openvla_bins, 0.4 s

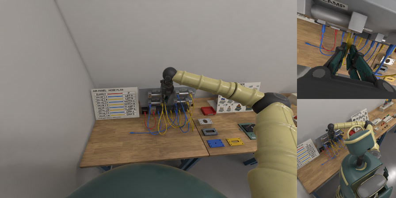R 125 5 766, -1 65 76, 100 -5 6, 12. Head 6 43. Camera 809, 0 -73 -68

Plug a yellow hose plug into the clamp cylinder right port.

128 126 131 128 128 128 0 128 128
